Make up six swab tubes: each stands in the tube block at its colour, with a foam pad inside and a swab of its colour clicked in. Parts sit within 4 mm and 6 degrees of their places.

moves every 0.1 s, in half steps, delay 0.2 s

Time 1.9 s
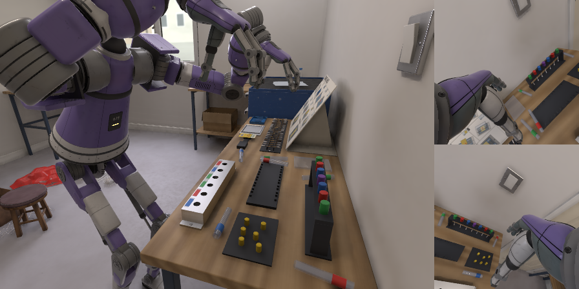C522 R506514369500600500586500449096t515488623i521606624m504606625r487607622e433506343 L544530447500600500414500551096t515512623i521394624m504394625r487393622e513539507

hold
Lm500502500
Li498500500m500519499r500511501
Li496500500m500544485r500542494
Li495500500m502555462r502564467
Lm502542456r503552448
Li498500500m502518468r502524455
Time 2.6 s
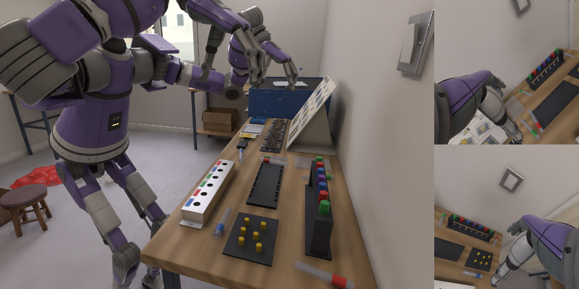C522 R506514369500600500586500449096t515488623i521606624m504606625r487607622e433506343 L544530447500600500414500551081t515512623i517394624m504438610r488437614e513539507

Lr501503476
Lm500501494r500500492
Lm500500496r500499496
B502498504
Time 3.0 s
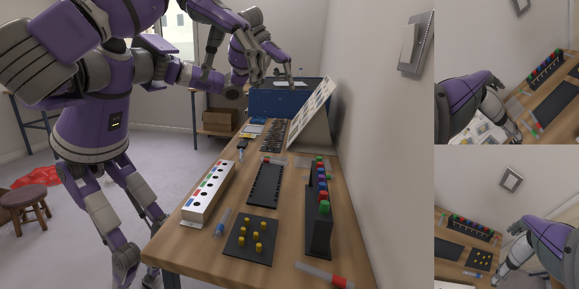C522 R506514369500600500586500449096t515488623i521606624m504606625r487607622e433506343 L544530447500600500414500551072t515512623i516395624m506456577r490460568e513539507

B507491513
B514483526
B519477536
B523472543
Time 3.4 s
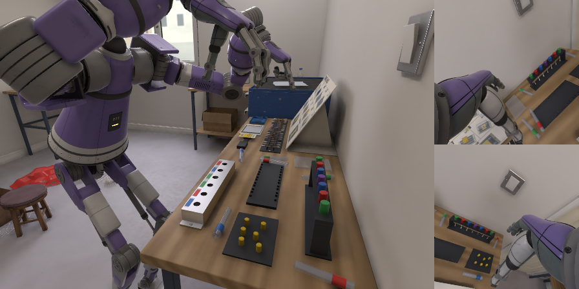C522 R510514369500600500588500452096t515488623i521606624m504606625r487607622e438506340 L545530448500600500412500548072t515512623i516394624m506456575r490459566e512539507

B525470546
B525472545
B521476538
B515483527
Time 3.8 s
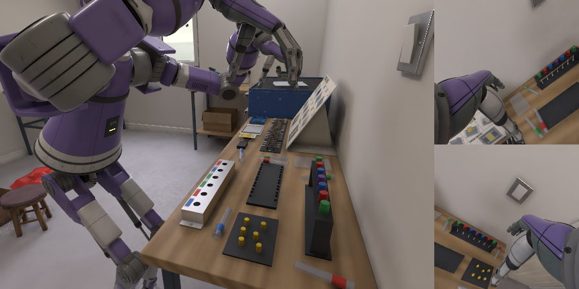C522 R524515368500600500593500464096t515488623i521606624m504606625r487607622e457506330 L548530451500600500407500536072t515512623i516394624m506456575r490459566e507539505

B507491515
hold
hold
hold
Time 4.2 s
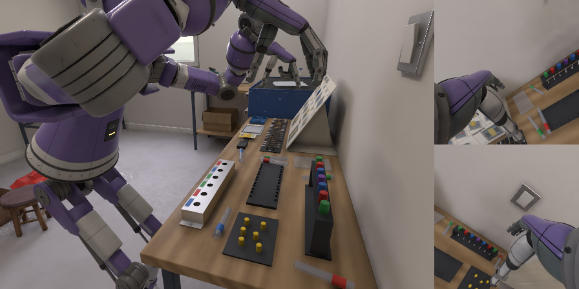C522 R530515368500600500595500469096t515488623i521606624m504606625r487607622e465506327 L550531453500600500405500531072t515512623i516394624m506456575r490459566e506539505

hold
hold
hold
hold
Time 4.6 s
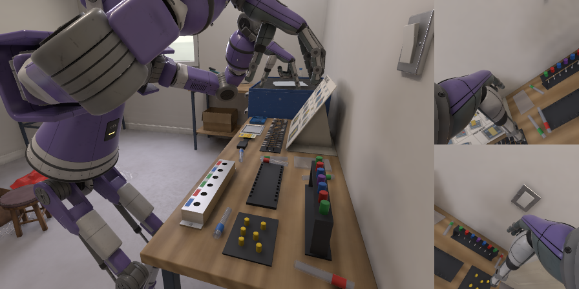C522 R529515369500600500595500469096t515488623i521606624m504606625r487607622e464506327 L550530453500600500405500531072t515512623i516394624m506456575r490459566e506539505

R483506490500496500500t500502501i500498501m500497500r500497500e479498481 L487514506494498502500t500497501i500502501e486508525
R462514478500492500500t500508501i500492501m500492500r500492500e454496459 L472534512487496502500t500492501i500508501e465518554
R435524463500486500500t500511501i500489501m500488500r500488500e425498438 L453558523476492504500t500489501i500511501e436534582
R416532454500480500500t500512500i500487500m500488500r500488500 L440574530470490506500t500488501i500512501
R412536452501480502500t500512500i500489500m500488500r500488500 L439580528469490507500t500488500i500513500
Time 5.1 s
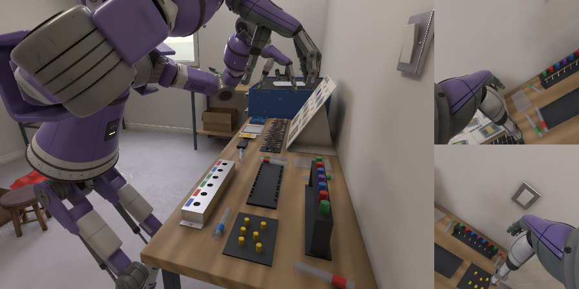C522 R524517366500600500596500473092t515493624i521600626m504601625r488601622e455505319 L546535455499600493404501529063t515507624i516400625m506456575r490459566e498543515

R418538453501480502500t500512500i500488500m500488500r500488500 L445580522469492507500t500488500i500513500e393576546
R421540453501480502500t500514500i500488500m500488500r500488500 L447584522470492509500t500489500i500512500e385594517
R419544454501480502500t500513500i500489500m500488500r500488500 L448592524470490509500t500488500i500512500e371598501
R416548454501480502500t500511500i500488500m500488500r500488500 L451598525470490509500t500490500i500512500e356592484
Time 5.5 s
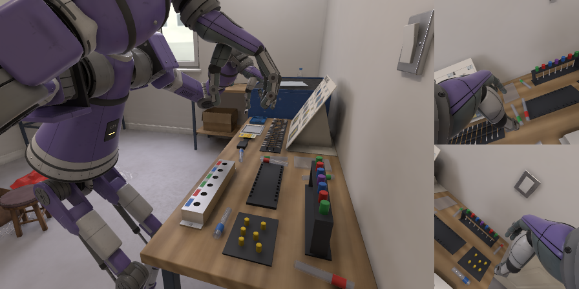C522 R506525355501600500599499488062t515508624i521584626m504585625r488585622e432512307 L533552460496595469402503522040t515492625i516417625m506456575r490459566e474560526

R414554451500478503500t500509500i500488500m500488500r500488500 L453606523469490507500t500491500i500511500e345584467
R418556453500478500500t500509500i500488500m500488500r500488500 L462598519473490507500t500491500i500505500e364562459
R422564455500478500500t500509500i500494500m500495500r500495500 L474590516476490507500t500499500i500501500
R431566461501480502500t500503500i500496500m500496500r500496500 L485570510480492507500t501492498i501511498m500500499r500500499
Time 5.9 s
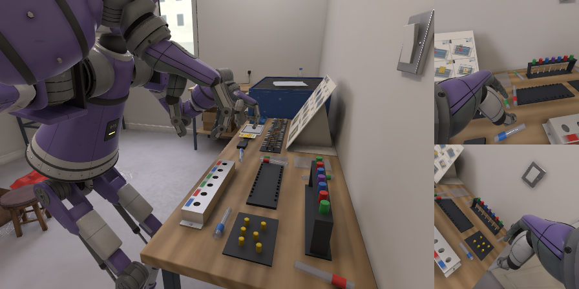C522 R488536345500600500600500504033t515522624i521569626m504570625r488570622e401514304 L522573464494585447401502514022t515480625i516430626m506456574r490459566e443577520

R445568468501484502500t500503500m500498500 L495550506488494504500t500498500i499502500m500501500r500501500
R466556480500488500500t500502499i500497499 L498526501494498502500t500494499i500505499m500500499
R483540490500492500500t501508498i500495498m500497499 L500512500t501486497i501511497m500500497r500500498
R495522496500496500500t500501500i500499500m500499500 Lt500498500i500501500m500499500r500499500
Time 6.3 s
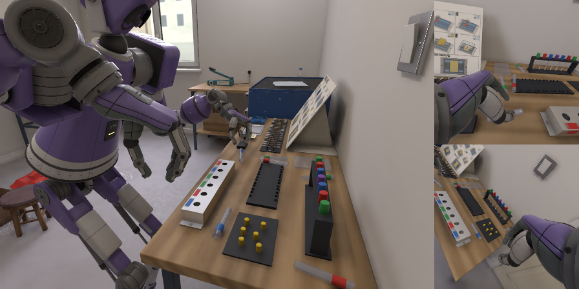C522 R474550337500600500598500518022t515528624i521564626m504565625r488565622e379508309 L520586465495577436400500508013t516474624i516436625m506457574r490460566e432581515

R499510498t500504499i500498500m500498499 Lt499503501i499494501m500500501r500500501
Rt500507498i500497499m500498499 Lt499508502
Rt500498501i500502500m500501500
Ri500504501
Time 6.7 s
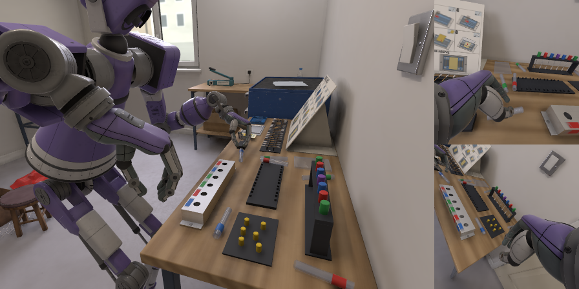C522 R473554336500600500598500521014t515532623i521561625m504562625r488564622e378508310 L520587465494576436400500509010t515471624i516436625m506456574r490460566e432581515

L499508498
L499522498
L499534498
L497540500
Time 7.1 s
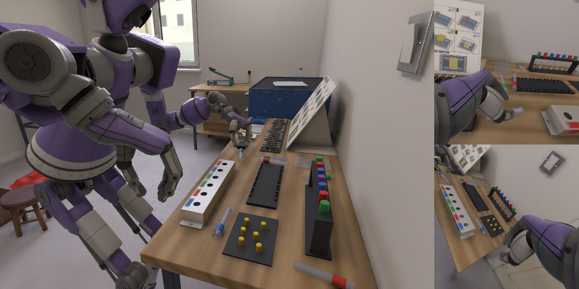C522 R473554336500600500598500521019t515530624i521564625m504564625r488564622e378508310 L520588465494577436400500509014t515474624i515433625m506456574r490460566e431581514

L497536500
L500526500
L500514500
hold
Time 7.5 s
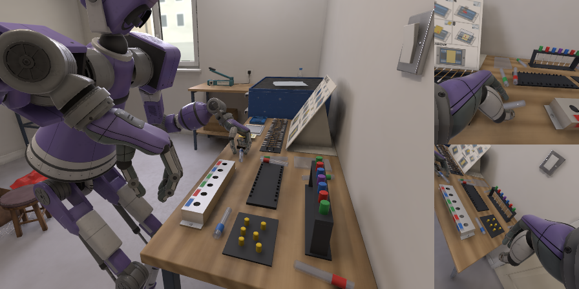C522 R473554336500600500598500521019t515530625i521564625m504564625r488564622e378508310 L519595465494576436400500509014t515474624i515433625m506456574r490460566e428582512

hold
L500502500503500500500t500496500i500502500
L500502500504500499500t500494500i500504500
hold
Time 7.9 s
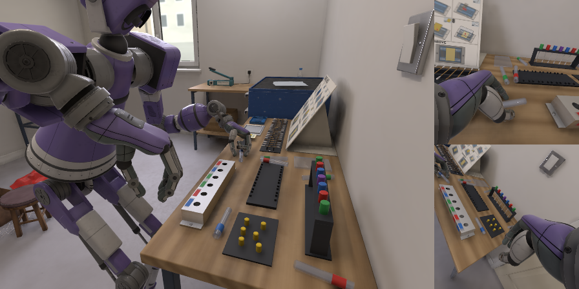C522 R473554336500600500598500521019t515530625i521564625m504564625r488564622e378508310 L519596465494577436400500509014t515474624i515433625m506456574r490460566e428582512

Lt499495500i500504500
Lt499495500i500504500
L502500499t499495499i500504500
L500486497502500499500t499494499i501505500
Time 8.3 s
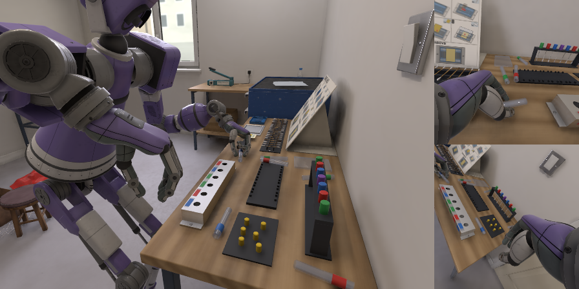C522 R473554336500600500598500521019t515530625i521564625m504564625r488564622e378508310 L519597465494578437400500509006t516469625i515437625m506456574r490460566e428582512

L499470496504502495500i500504499r500500499
L495456489509508489500t501491497i502509497m500500498r500500497
L492450479516516484500t501492498i501508497m500500497
L495454465519520479500t501494498i501506498m500500497r500500497
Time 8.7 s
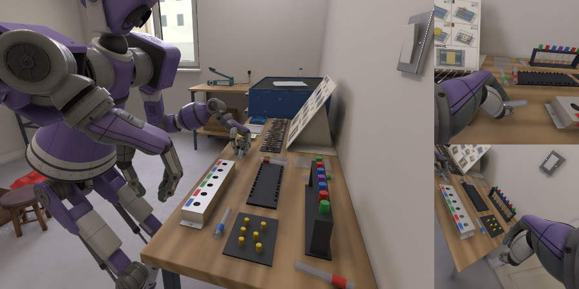C522 R473554336500600500598500521019t515530625i521564625m504564625r488564622e378508310 L519593464496579439401502510004t515466625i515438626m506456574r490460566e429581514

L499466457521522478500t501493498i501507498m500500497r500500497e537500504
L510478449523522477500t501494498i501506498m500500497
L519490443523522477500m500500497r500500497
L520496435522522475500i500506498m500500497r500499498
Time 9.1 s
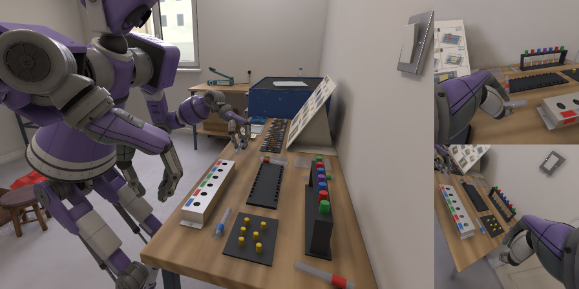C522 R473554336500600500598500521019t515530625i521564625m504564625r488564622e378508310 L519584457501588452404515526003t516466625i516439625m506456570r490460562e438581515

L517498427522522475500t501493498m500500497r500499498
L510498420520522476500m500500497
L503498414521522478500t501491498i501508498r500499498
L493496403522522475500t501490497i501509497m500499498
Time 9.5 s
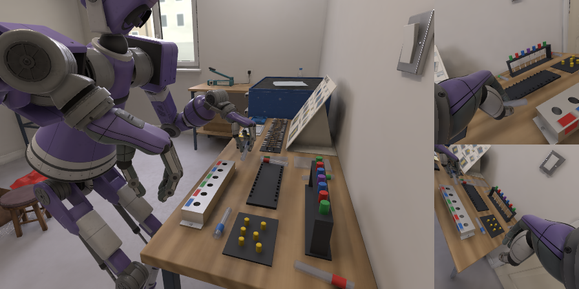C522 R473554336500600500598500521019t515530625i521564625m504564625r488564622e378508310 L523583443510594467414525544004t516466624i515439625m506456566r490459559e450582511

L482494398522522475500t501489497i502511497m500499498r500499498
L470490399522522475500t501488496i502512496r500499498
L463486402523522477500t501489497i502511497
L452482407521522478500t501491497i501509497m500500499r500499499
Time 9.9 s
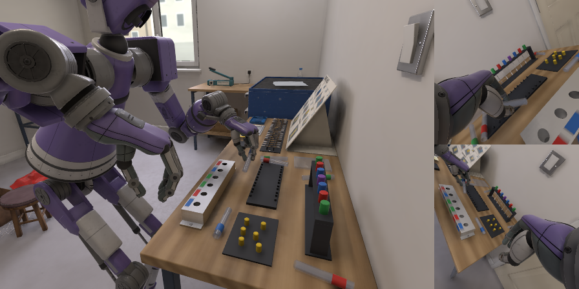C522 R473554336500600500598500521019t515530625i521564625m504564625r488564622e378508310 L522583422523595481428530562003t516466624i516439625m506455564r490458557e461586498

L445482414521522478500t501489497i502511497
L438482422520522476500t501488496i502512496
L436482433520522476500t501486495i502514495
L436480444521522478500
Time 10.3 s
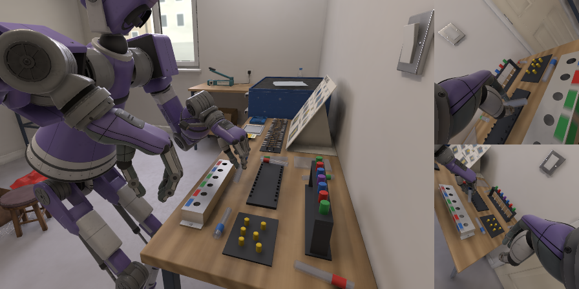C522 R473554336500600500598500521019t515530625i521564625m504564625r488564622e378508310 L511579403538592492445530578003t516466624i516439625m506455563r490457556e466587481

L441482454523522477500t501487496
L442482463523522477500
L444482469523522477500
L450482474521522478500t501489496i502511496
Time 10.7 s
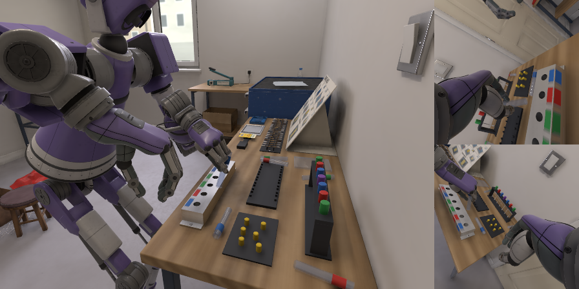C522 R473554336500600500598500521019t515530625i521564625m504564625r488564622e378508310 L499574392553585499463524590003t516466624i516440625m506455563r490457556e469587469

L454486476521522478500t501490497i501509497
L462494463524522478500t501494499i501505499
L468502447522522479500m500500501r500500501
L472510444519520479500m500500502
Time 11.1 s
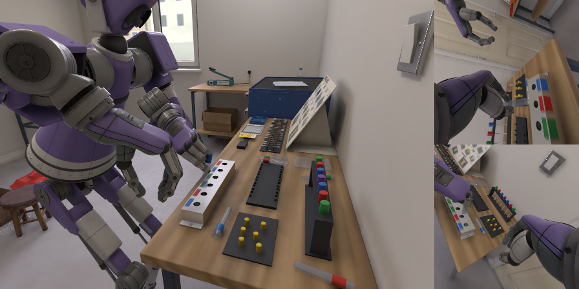C522 R473554336500600500598500521019t515530625i521564625m504564625r488564622e378508310 L489571386567574502482513597004t516466624i516439625m506455563r490457556e472584460

L478514455515516482500t500494498i501507498r500501502
L487520475509510491500
L497522492503504498500
L500516500
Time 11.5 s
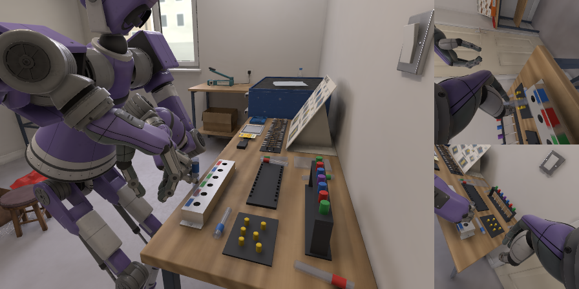C522 R473554336500600500598500521019t515530625i521564625m504564625r488564622e378508310 L483573375578563503496501600004t517466625i516439626m506455564r490457557e473582453

hold
hold
hold
L503500500501500502500
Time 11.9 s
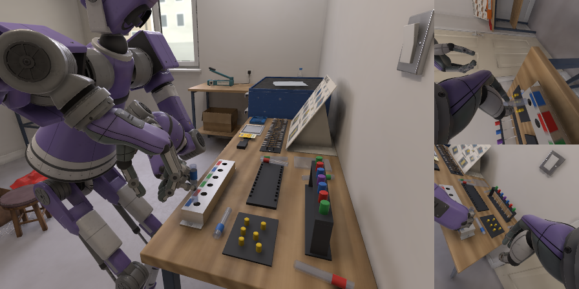C522 R473554336500600500598500521019t515530625i521564625m504564625r488564622e378508310 L483575375578563502497500600004t516466624i516439625m506455564r490458558e473583454

L505498504502500503500
L506500505502500503500
L504506502
L503510500
L500508500
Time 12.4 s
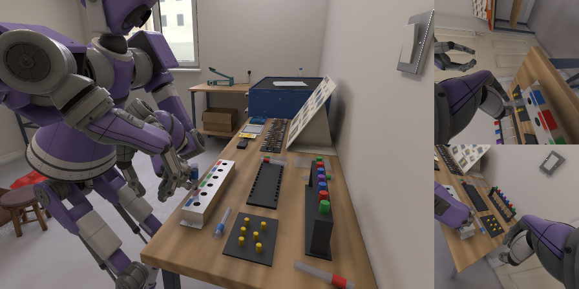C522 R473554336500600500598500521019t515530625i521564625m504564625r488564622e378508310 L484575376577564503497499600004t516466624i516439625m506455564r490458558e473583455

L500504500
L500504500
L500504500
L500506500
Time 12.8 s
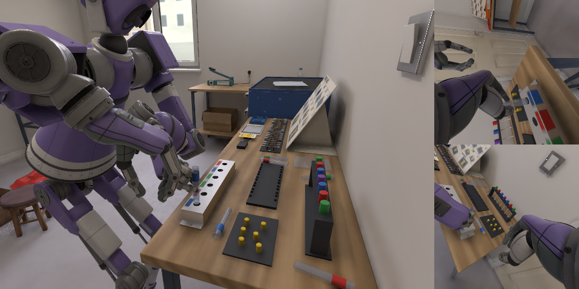C522 R473554336500600500598500521019t515530625i521564625m504564625r488564622e378508310 L484577376577564503497499600004t516466624i516439625m506455564r490458558e473583455

L500508500
L498510501
L500510500
L500510500
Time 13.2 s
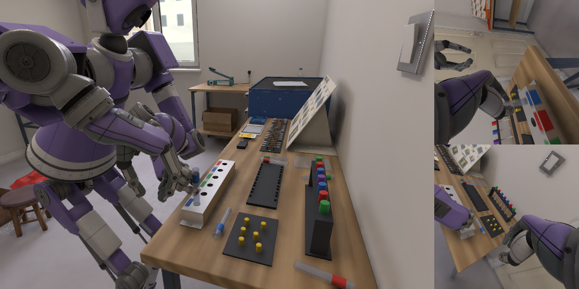C522 R473554336500600500598500521019t515530625i521564625m504564625r488564622e378508310 L484578376577564503497499600004t516466624i516439625m506455564r490458558e472583456

L500512500
L500512500
L500510500e505498504
L500510500
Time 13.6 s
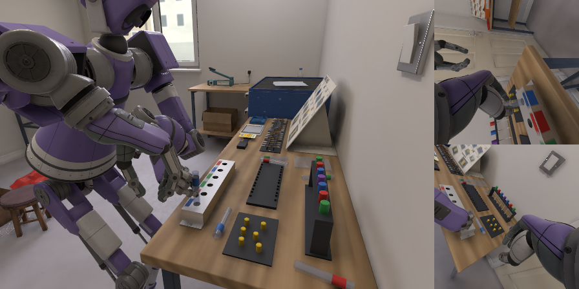C522 R473554336500600500598500521019t515530625i521564625m504564625r488564622e378508310 L484581376577564503497499600004t516466624i516439625m506455564r490458558e472584458

L500510500
L500512500
L500512500
L500512500
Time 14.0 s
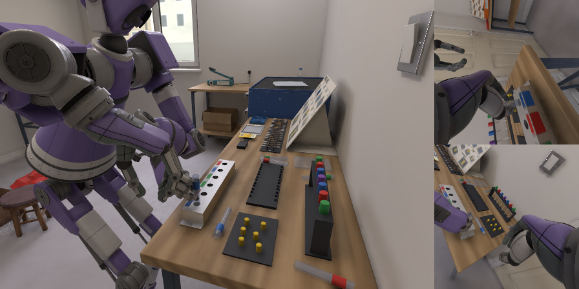C522 R473554336500600500598500521019t515530625i521564625m504564625r488564622e378508310 L484583376577564503497499600004t516466624i516439625m506455564r490458558e472584459

L500510500
hold
hold
hold
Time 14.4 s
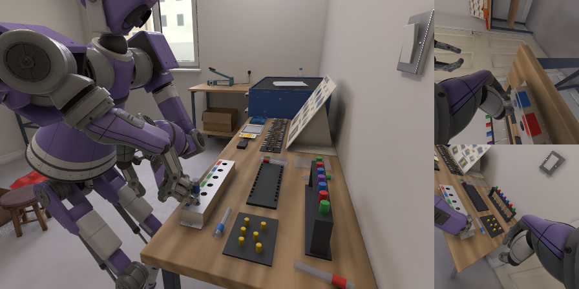C522 R473554336500600500598500521019t515530625i521564625m504564625r488564622e378508310 L484585376577564503497499600004t516466624i516439625m506455564r490458558e472584460

L500500500500498500500t500497499i500504499
L500500500500494500500t500499500i500501500
L500500500500494500500t500501500i500499500
L500500500500494500500t500502500i500498500
L500500500500494500500t500502500i500498500
